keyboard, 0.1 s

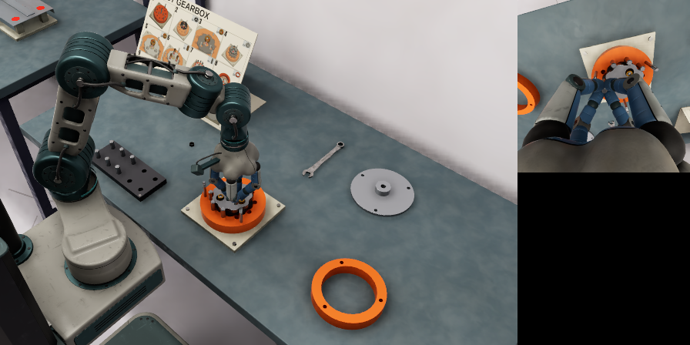R -50 976 874, -1 100 0, 15 0 99, 7, tips 0 -12 157, 14 0 157, 0 14 157, -12 0 157. Base. Camera 1966, 0 72 69, 100 0 0

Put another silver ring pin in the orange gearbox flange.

> f7 x7
